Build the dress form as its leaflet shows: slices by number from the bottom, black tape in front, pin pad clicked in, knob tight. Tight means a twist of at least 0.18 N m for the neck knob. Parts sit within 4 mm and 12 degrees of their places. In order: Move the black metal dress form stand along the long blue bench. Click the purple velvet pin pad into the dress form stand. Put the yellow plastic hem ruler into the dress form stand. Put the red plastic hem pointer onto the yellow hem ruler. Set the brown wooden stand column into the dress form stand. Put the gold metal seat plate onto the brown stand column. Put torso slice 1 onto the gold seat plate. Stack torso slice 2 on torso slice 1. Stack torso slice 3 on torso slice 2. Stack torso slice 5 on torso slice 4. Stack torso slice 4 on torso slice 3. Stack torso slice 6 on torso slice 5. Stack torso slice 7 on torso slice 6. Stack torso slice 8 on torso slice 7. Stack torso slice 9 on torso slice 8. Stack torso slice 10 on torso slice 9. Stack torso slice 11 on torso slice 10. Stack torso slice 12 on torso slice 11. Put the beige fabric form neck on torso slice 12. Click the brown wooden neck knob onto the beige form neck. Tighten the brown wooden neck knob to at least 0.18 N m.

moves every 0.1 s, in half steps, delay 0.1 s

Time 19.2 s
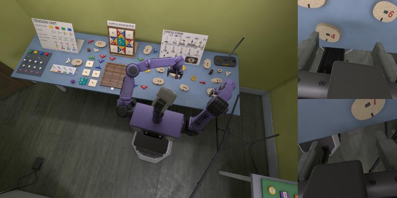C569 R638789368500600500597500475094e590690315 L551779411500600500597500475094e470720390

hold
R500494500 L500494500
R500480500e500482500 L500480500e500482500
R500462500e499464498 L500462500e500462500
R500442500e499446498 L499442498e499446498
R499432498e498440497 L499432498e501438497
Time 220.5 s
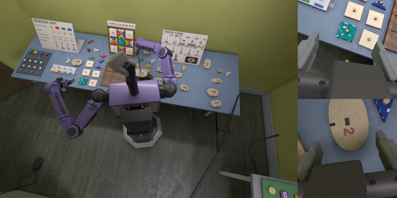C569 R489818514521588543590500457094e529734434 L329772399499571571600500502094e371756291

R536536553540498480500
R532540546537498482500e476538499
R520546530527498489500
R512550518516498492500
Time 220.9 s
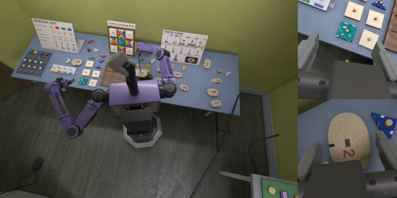C569 R493823521528576558590500457094e525738434 L329772399499571571600500502094e371756291

R504542507
hold
hold
hold
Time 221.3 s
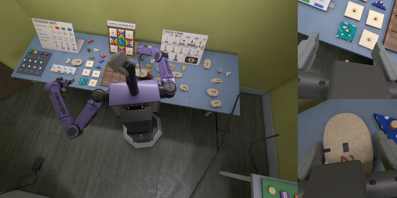C569 R495829524530571564591499458094e523744434 L329772399499571571600500502094e371756291

hold
R500500500501500502460
R500500500501500502460
R502500499500500500460
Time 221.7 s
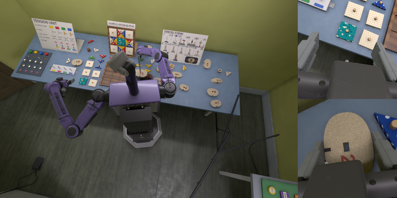C569 R495830524530571564591500458082e522744434 L329772399499571571600500502094e371756291

R502500499500500500490
R500496500500500500490
R501476502500500500490
R500452503
R501436502
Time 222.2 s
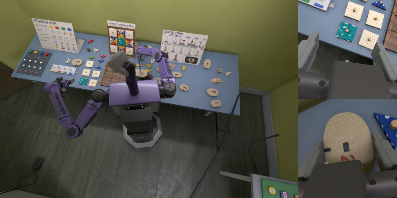C569 R495829524530571564591500458082e523744434 L329772399499571571600500502094e371756291

R500434500
R502450499
hold
R500488500
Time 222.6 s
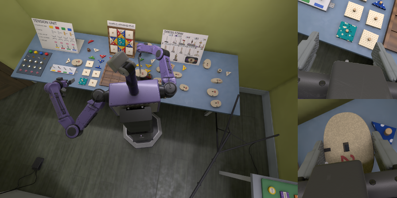C569 R495820524529571564591500458082e525736434 L329772399499571571600500502094e371756291

hold
hold
hold
R496480493500490500500e522476498
R492460484500478500500e543452496
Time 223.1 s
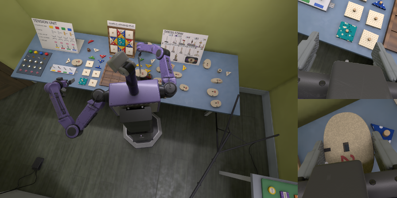C569 R495818524530571564591500458082e525735434 L329772399499571571600500502094e371756291

R489436473500464500500
R487424465500456500500
R486416460500450500500
R484414459500448500500
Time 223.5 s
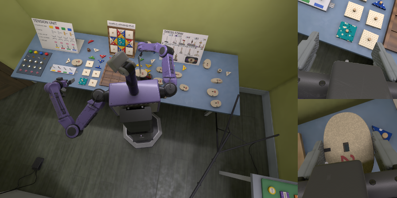C569 R493812522522571567595500469082e532727433 L329773400499571571600500502094e371756291

R483412457500448500500e584428467
R483412457500448500500
R483412457500448500500
R483410457500446500500
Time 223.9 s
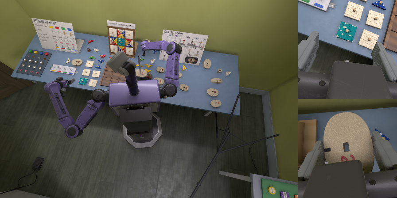C569 R491798514501570571600500499082e544714429 L329773399499571571600500502094e371756291

R483410454498446501500
R483410454498446501500
R483412454500448500500
R482412453500448500500e570482456
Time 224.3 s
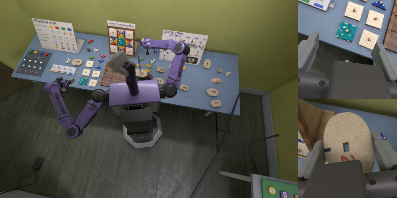C569 R489786509484570569597500523082e556707422 L329772399499571571600500502094e371756291

R482412453500448500500
R484410451500446500500
R486410452500446500500
R488410450500446500500
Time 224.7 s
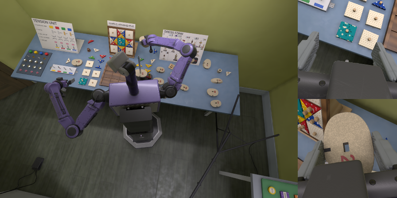C569 R486771500464571561586500551082e566704416 L329772399499571571600500502094e371756291

R488410450500446503500
R488412450500446503500
R487412449498446501500
R488412448500446500500e527530496
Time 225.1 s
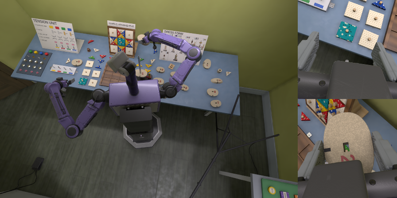C569 R484757493448570549568500573082e576708412 L329772399499571571600500502094e371756291

R488410448500446500500e517524499
R488410448500446500500e508518504
R487412449498446501500
R488414450498448501500
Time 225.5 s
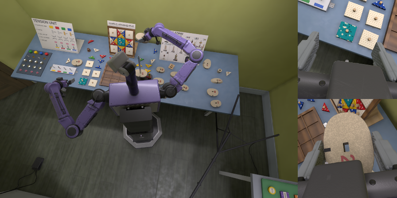C569 R483746486438571535549499587082e579712411 L329772399499571571600500502094e371756291

R489422455498452501500
R492434462498460501500
R496456473498472501500
hold
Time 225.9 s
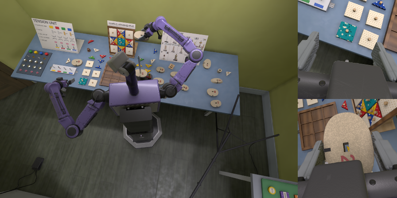C569 R481733478431571518524500597082e578712412 L329772399499571571600500502094e371756291

hold
hold
hold
E498500
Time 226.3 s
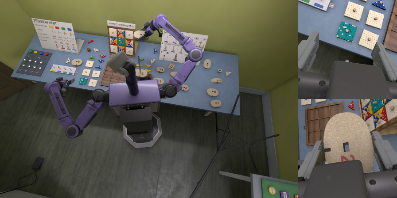C569 R481729476430570510515500599082e577711413 L329772399499571571600500502094e371756291

E483501
E456502
E420504
E387506
E363508
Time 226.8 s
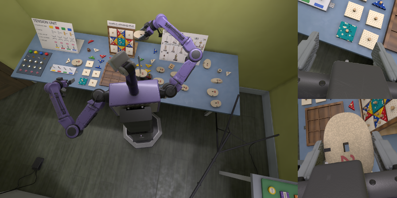C569 R481729476430570510515500599082e577711413 L329772399499571571600500502094e371756291

E352509
E355508
E373507
E404505
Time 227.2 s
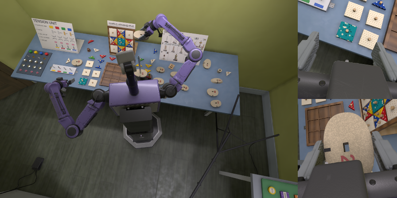C569 R481729476430570510515500599082e577711413 L329772399499571571600500502094e371756291

E442504
hold
hold
hold
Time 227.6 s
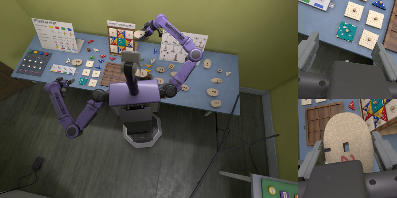C569 R481729476430570510515500599082e577711413 L329772399499571571600500502094e371756291

hold
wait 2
B499500500
B490500500
B476500499
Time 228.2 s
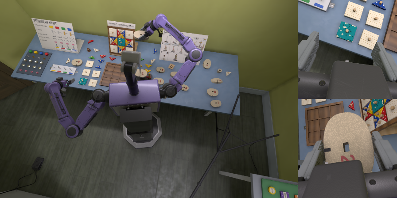C569 R481729476430570510515500599082e577711413 L329772399499571571600500502094e371756291

R501496494 B460500498
B448500497
B441500497
B440500496
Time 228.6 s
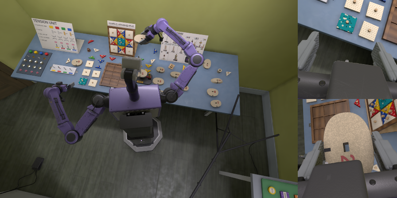C569 R482729466430570510515501599082e579711399 L330773390499571570600500502094e373756278

B445500496
R499504506500500500500 B455500497
B469500498
B485500499
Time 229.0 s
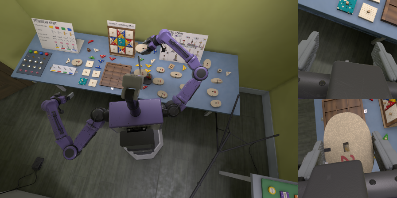C569 R486728441430570512516500599082e581711376 L333772367499570571600500501094e374756257

hold
hold
hold
hold
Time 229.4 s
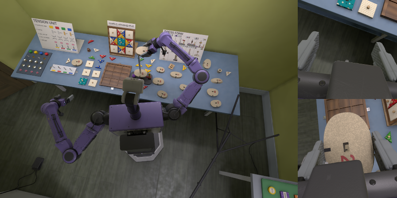C569 R487729437430570512517500599082e582711372 L334773362500571571600500500094e375756253

hold
hold
hold
hold
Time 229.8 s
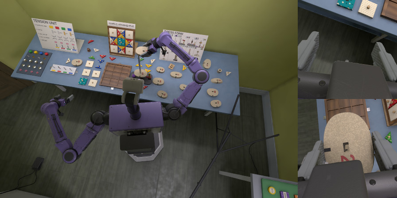C569 R486728436430570512517500599082e582711372 L334772362500571571600500500094e375756253

R480512503
R458524501
R440536502
R436538505
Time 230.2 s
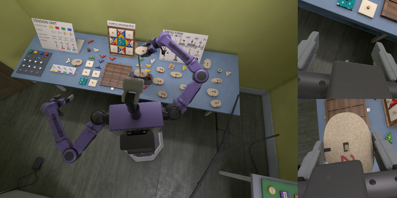C569 R485730437430570512516500599082e581711373 L334772362500571571600500500094e375756253

R452528504500502500500
hold
R490506500
hold
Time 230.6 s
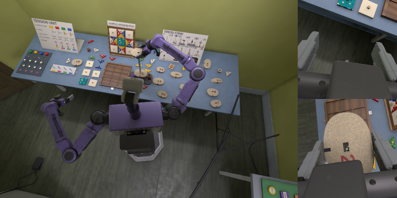C569 R476735437430571512517500599082e577711376 L334773362500571571600500500094e375756253

hold
hold
R500500500
hold
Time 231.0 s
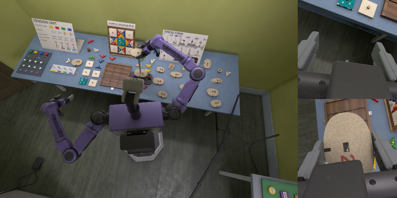C569 R476735437430570512517500599082e576711376 L334772362500571571600500500094e375756253

R504506497
R503520495
R503532495
R503538495
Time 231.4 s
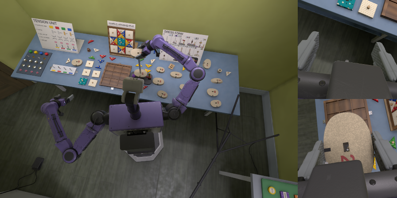C569 R476735437430570512517500599082e577711376 L334772362500571571600500500094e375756253

R502530498
hold
R500508500
R500504500
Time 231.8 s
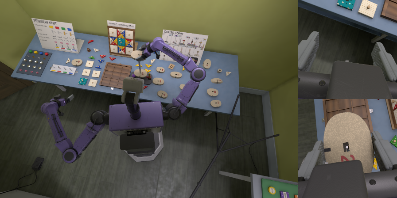C569 R476741436430570512517500598082e578712376 L334772362500571571600500500094e375756253

hold
hold
hold
R502518498
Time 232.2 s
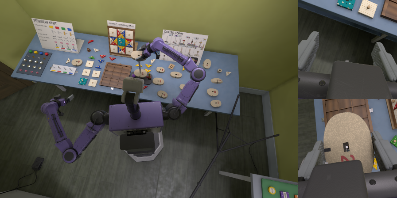C569 R476741436430570512517500599082e578713376 L334772362500571571600500500094e375756253

R500538498
R500558500e511528506
R500568500
R502586500
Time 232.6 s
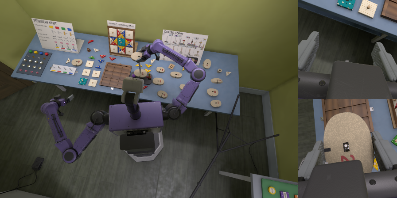C569 R476747436430570512517500598082e579714376 L334773362500571571600500500094e375756253

R502602500
R502620500
R502628500
R504634499
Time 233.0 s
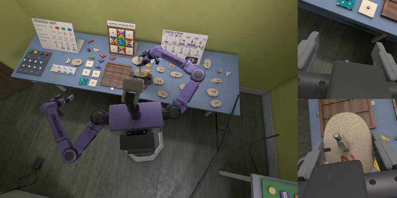C569 R476762436430570512517500599082e580720378 L334772362500571571600500500094e375756253

R504634501e501554516
R504636499e499556516
R506634499e500560514
R506628497
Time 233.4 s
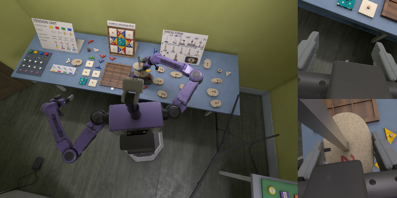C569 R476783437430570512517500599082e581727380 L334773362500571571600500500094e375756253

R504616497
R504592497
R504566497
R504540499
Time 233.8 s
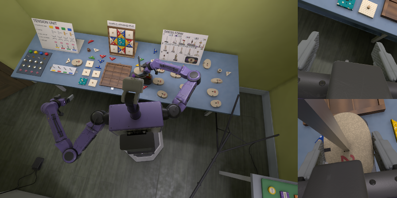C569 R476800436430570512517500599082e579735382 L334773362500571571600500500094e375756253

hold
hold
hold
hold
R504502499500500498514
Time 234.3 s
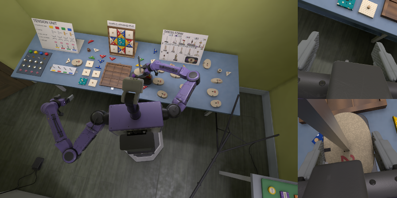C569 R476803436430570512517500598082e579737383 L334773362500571571600500500094e375756253

hold
hold
hold
R512490498
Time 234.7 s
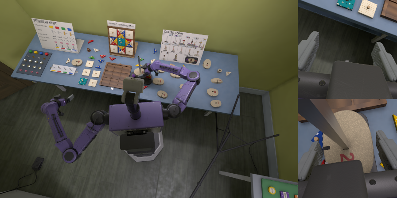C569 R477804436430571512517500598094e579737383 L334772362500571571600500500094e375756253

R539474493
R567458489
R587448485
R582450484
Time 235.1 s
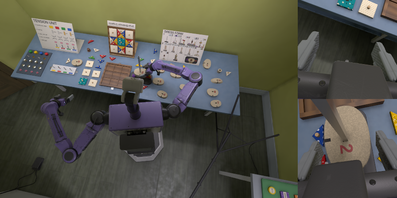C569 R482800435430571513518500598094e582736380 L334773362500571571600500500094e375756253

R567458487500498498500
R557470488499498494500
R558480486498498488500e532494464
R566488483496498487500
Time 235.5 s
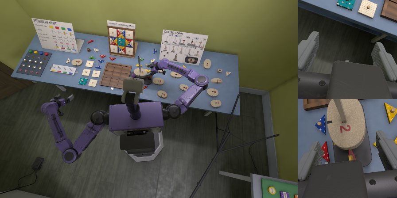C569 R492794434431571512517499599094e591734373 L334772362500571571600500500094e375756253

R570496480495498485500
R576504479497498482500
R583518476496498478500
R593538474496498476500
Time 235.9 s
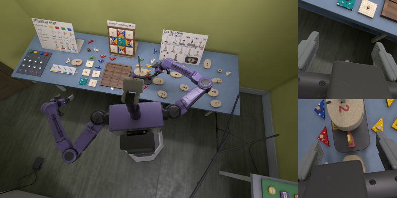C569 R504793431437577511516500599094e596733367 L334772362500571571600500500094e375756253

R604560470494500475500
R608582470494500475500
R606598470493498473500
R597598474496498476500
